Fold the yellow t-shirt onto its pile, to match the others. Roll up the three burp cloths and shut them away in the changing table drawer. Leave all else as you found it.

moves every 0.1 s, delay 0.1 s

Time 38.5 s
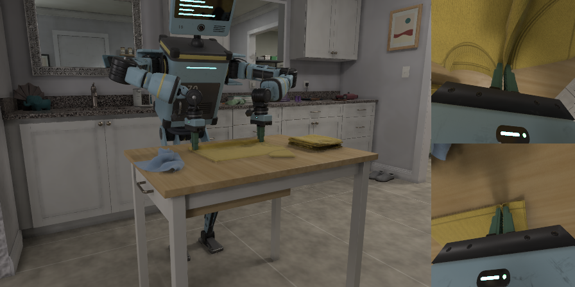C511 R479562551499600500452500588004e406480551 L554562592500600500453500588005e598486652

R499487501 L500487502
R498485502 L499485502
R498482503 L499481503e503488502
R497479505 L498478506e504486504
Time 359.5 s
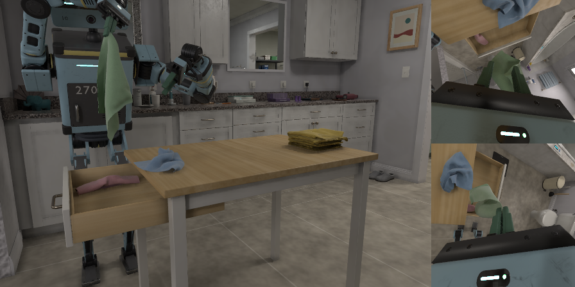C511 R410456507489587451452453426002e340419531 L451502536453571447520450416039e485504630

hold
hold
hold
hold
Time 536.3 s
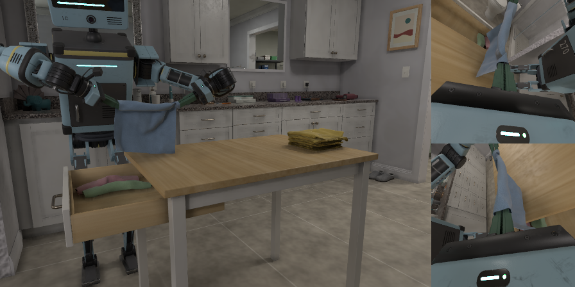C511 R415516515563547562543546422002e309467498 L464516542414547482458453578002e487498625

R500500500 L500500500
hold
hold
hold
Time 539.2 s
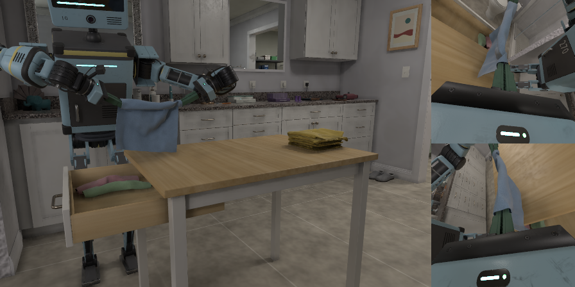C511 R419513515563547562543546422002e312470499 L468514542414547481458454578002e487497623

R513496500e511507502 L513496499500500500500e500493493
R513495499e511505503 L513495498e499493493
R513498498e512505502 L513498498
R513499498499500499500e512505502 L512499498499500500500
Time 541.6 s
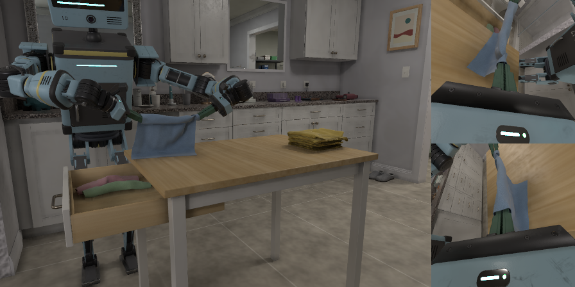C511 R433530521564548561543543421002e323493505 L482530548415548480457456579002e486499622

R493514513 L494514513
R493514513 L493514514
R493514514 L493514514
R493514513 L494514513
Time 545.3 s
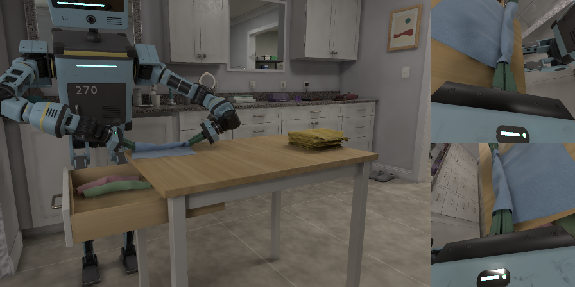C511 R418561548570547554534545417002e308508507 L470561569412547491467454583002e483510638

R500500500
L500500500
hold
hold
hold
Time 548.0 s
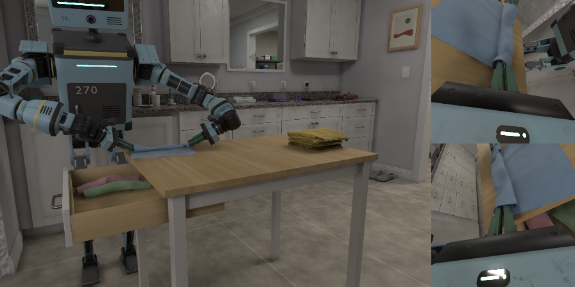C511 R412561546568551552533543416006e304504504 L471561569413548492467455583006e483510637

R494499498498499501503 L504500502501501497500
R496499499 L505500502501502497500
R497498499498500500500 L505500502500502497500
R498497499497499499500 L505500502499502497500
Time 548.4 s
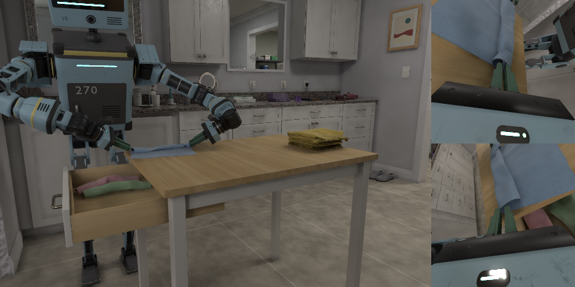C511 R410560545568552552533541415008e303502503 L472561569414551494467455583006e484509637

R498496500497499499500 L506499503499502496500
R498497500497500500500e503486496 L507499503500501496500
R499497500496500500500e504485495 L506499502500501496500
R500497500497500499500e503490497 L505500502499502496500
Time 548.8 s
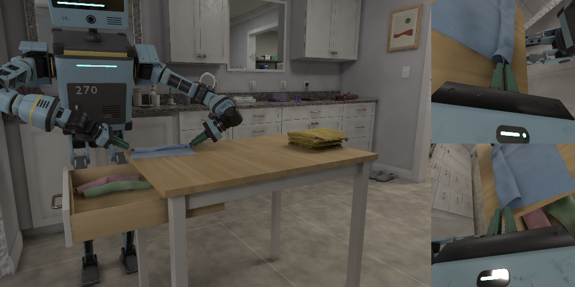C511 R409559545568554549534536413008e303497502 L475561571417556495467458584006e484507638

R499499500498500500500e501494498 L504501502
Re500496499 L503499501
L501500501500500499500
hold
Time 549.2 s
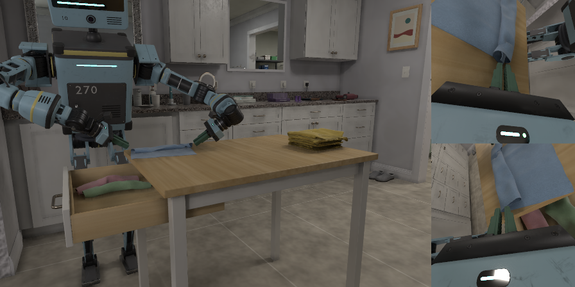C511 R409558545568555548534534412008e304495501 L476561571419558496467459585006e485507638

hold
R501497501497499499504 L499497500498500498504
R502494503495499498507 L498493500497501496507
R503491504494500498500e515472494 L498490501496501495500
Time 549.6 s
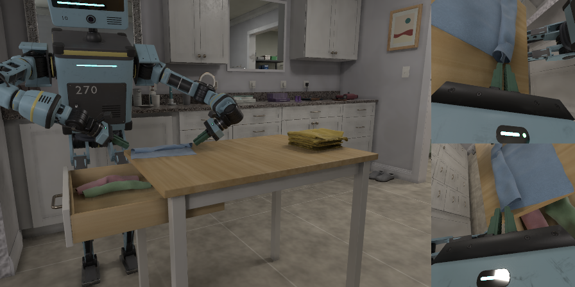C511 R409557545568556547535531412016e305492500 L476560571421561495466462586012e485505640

R503491504494500498500e520464495 L497489501495500494500
R504490505494499498500e526458498 L497489502495500494500
R504491505493499498505e530455501 L497489502495501494505
R503495505493499498500e533457505 L496493502495501494500
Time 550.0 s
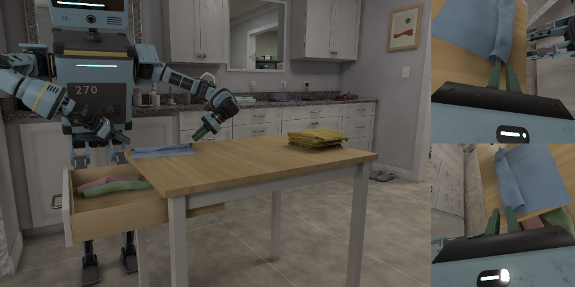C511 R411553547570558542537522410020e316475499 L475555572426567492464471589018e487501647

R504496505493499498500e535459510 L495494501494501493503
R506498506493499498500e536466514 L492496501493500493500
R507500506492499497505e535473516 L489499501493499493504
R508502508491499497500e533481517 L486502501492499492500
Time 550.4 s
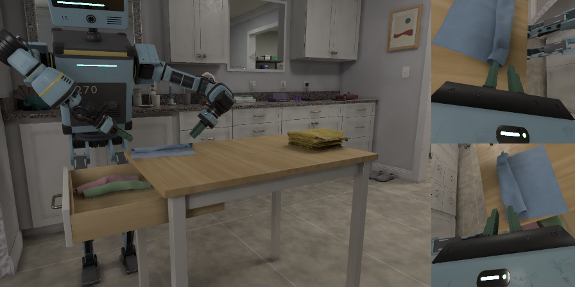C511 R413552550571559537539510408025e331460505 L472553572434574486462483591025e487497654

R511501510491499497503e530485517 L483500499491500491503
R513501511491499496500e527491516 L480499499491500490500
R512503511491499496503e525497515 L479501499492499491503
R511501510491500497500e525494517 L480500498492499492500
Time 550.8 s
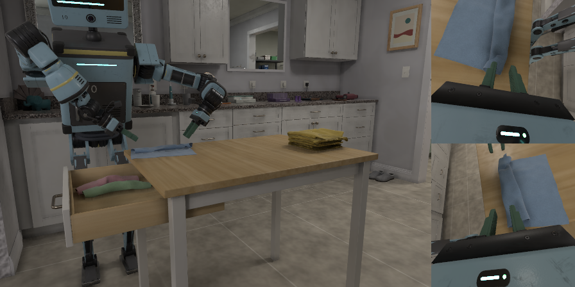C511 R418552554574560530541496409031e343456512 L464553572445580476460501592031e487492661

R510501510492500497503e524493518 L481500499492500492503
R510499507493499497500e517494514 L486498499493500493500
R506501505495499498500 L488501499495500495500
R503501503 L493501499497500497500
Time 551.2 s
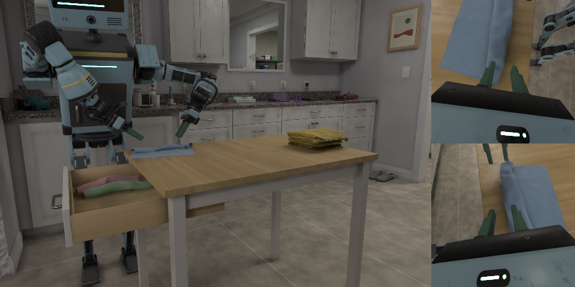C511 R422553558577560524541483410034e351454518 L457553572454582467461515591034e487490665

L498500500
hold
hold
R503503499496500499500 L498504498497499498500
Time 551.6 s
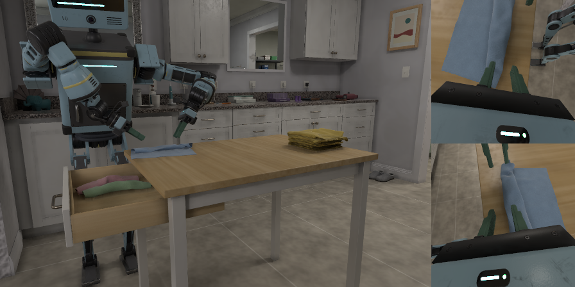C511 R422553558577559523541482411034e351454519 L456553571456583465461517590034e487489665

R506506499493500499500e511501509 L496507497494498497500
R504505500e501507499 L497505498495499498500
R501502501498500500500e490513488
Re484514484
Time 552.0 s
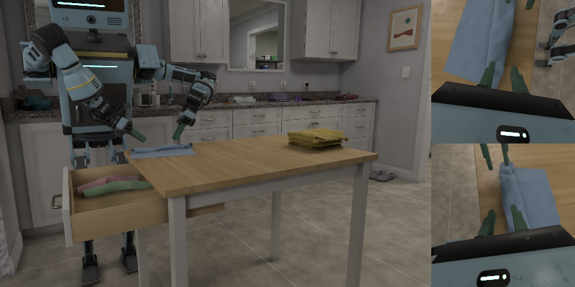C511 R424555558578560519541476412034e352457518 L455555570459582459460524589034e487489666

Re483516484
Re483516485
R500504500500500500500e488517489 L498505501500500500504
R505504498495500499500e502507500 L497505497496499497500
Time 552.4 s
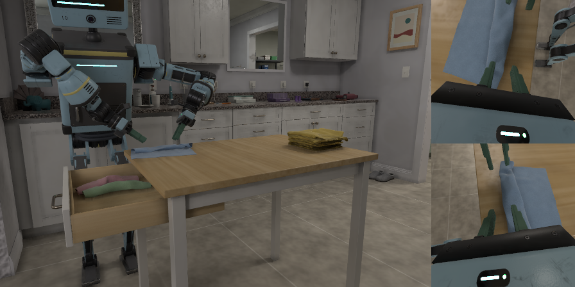C511 R424555558578560519541475412034e345463513 L454556570459582459460524588038e487489666

R507510499492500499500e513505509 L494510496494498496497
R508511499493500499500e514504510 L494511496494498497500
R506510498495500499500e510504507 L496509497495499498500
R502510500e506507504 L497510499
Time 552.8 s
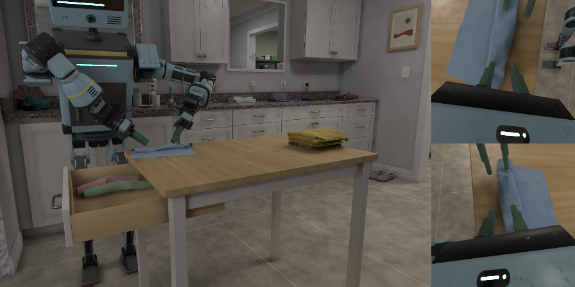C511 R427560558579560513541466415034e350466516 L452560569464580452460533585035e486491667

R500506500499500500496 L500505499499500499496
R500504499 L500504499
R501503498500500500493 L500503499500500500495
R501501498 L502502498
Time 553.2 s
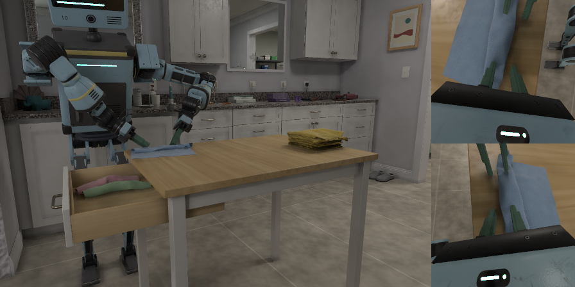C511 R427562557579560513540465415026e351468516 L452562568464580451460534585026e486492666

R501501498500500500495 L502501498500500500495
R501501497 L502501498
R501501497500500500495 L501501497500500500495
R501501498 L501501497
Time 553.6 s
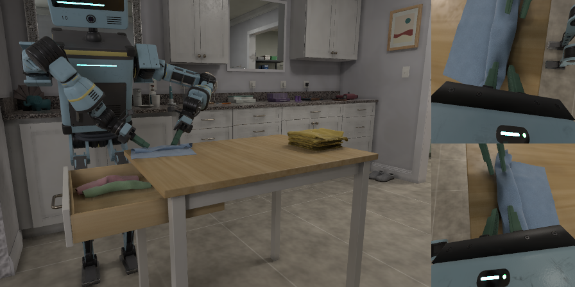C511 R427562556579560513541465415016e350468516 L453563567464580451460534585016e486493666

R502501498500500500496 L501501498500500500496
R502501498 L501501498
R501500498500500500497 L501501498500500500497
R501500498 L502501498
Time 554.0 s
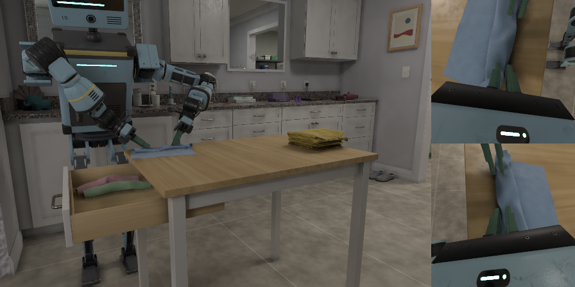C511 R428562555579560513541465415007e350469516 L453563566464580451460534585008e486494665

R501501498500500500495 L502500498500499500495
L501500498
R500501499 L500500499500500500500
hold
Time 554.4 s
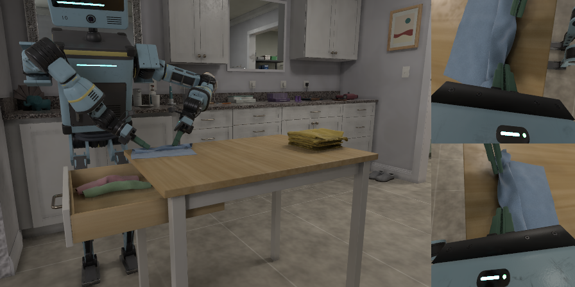C511 R428563555579560513541465416002e350469516 L454563566465580451459534585002e486494665

R500500499
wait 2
R499498501502500501500 L499498501502500501500
R498496503504500502500 L498496503504500501500
R498494505505500502500 L497495505504500502500
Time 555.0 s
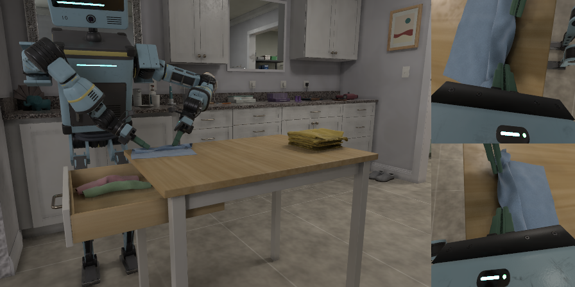C511 R428562555578561514541467415002e349468515 L453563566464580453459532585002e486494664

R497494506505500502500 L497495505505500502500
R498493505505500502500 L498495505505500502500
R499492504505500502500 L498494503505500503500
R499492502506500503500e497492498 L499494502506500503500
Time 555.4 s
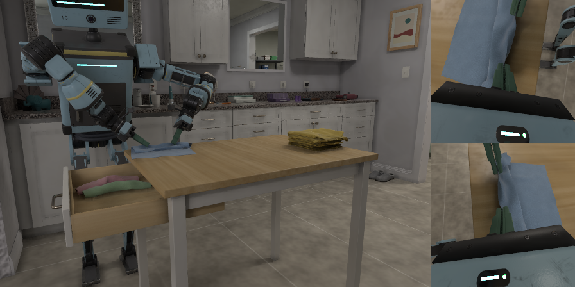C511 R427559557576562519542475413002e347466514 L452560568461582458458525587002e486493664

R499492501507500503500e496491498 L500493501507500503500
R500491500508499503500e494493497 L500493500508500504500
R502491498508500504500e493494496 L501492499508500504500
R501494497508500504500e493499495 L500495499508501504500
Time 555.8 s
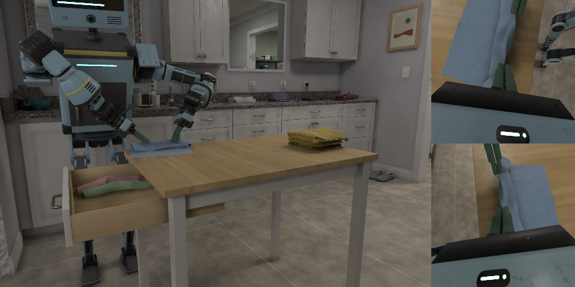C511 R427555557573563526543487411002e345463513 L452557568457584467457513589002e487495661

R502492496508500504500 L501493498508501503500
R503493494508500504500 L501494495509500504500
R504495492509500504500 L504495493509500504500
R505497491509500504500 L504497492508500504500
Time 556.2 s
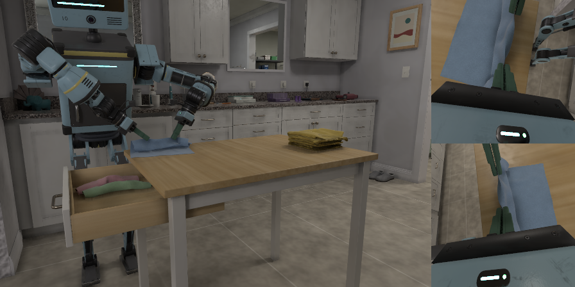C511 R428552555569564533543500410002e341465509 L453555567452585478457499590002e487498654

R505497490507500503500 L504498493507500503500
R502498494504500502500 L503499496505500502500
hold
hold
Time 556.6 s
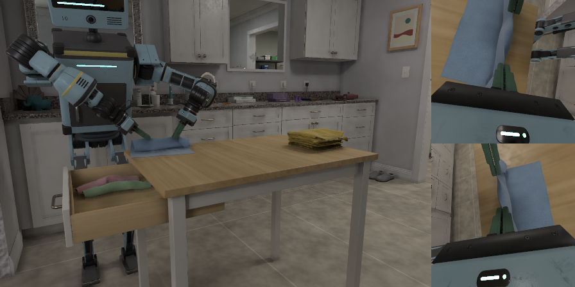C511 R430551552566564539543510410002e338467508 L454554564448584486458489590002e487501649

hold
R502500497502500501500 L501501497502500501500
R504501494505500502500 L503501494504500502500
R505502490506500502500e490520495 L505501491505500502500
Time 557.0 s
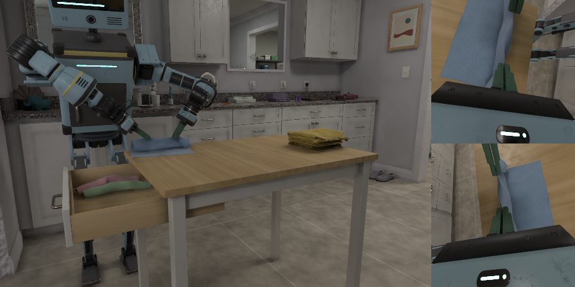C511 R430551551566564540543512410002e337469507 L455554564447584487458487590002e487502647

R505501488506500502500e489523495 L505501490506500502500
R506501488506500503500e492521497 L505501490506500502500
R506502490505500503500e495519499 L505502491506500502500
R506503491505500502500 L505502492505500502500
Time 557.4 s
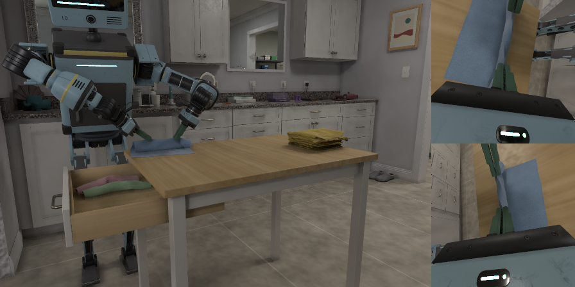C511 R433552546563563546542522412002e334478506 L457554560444583495458478588002e486504639

R505504491505500502500 L503504493505500502500
R504506492505500502500 L503505493504500502500
R504506492504500502500e499518503 L503506493504500502500
R504507493504500502500e499519503 L503506493504500502500
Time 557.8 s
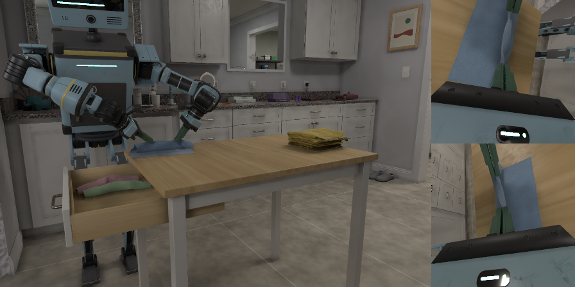C511 R435554543561561551541530414002e333486507 L459556556441581500459470586002e484506632

R504508493503500501500e500517504 L503506494503500501500
R504508494503500501500e501516505 L503507496503500501500
R503508494503500501500e502515505 L503507495503500501500
R502510496502500501500e501514505 L502507496
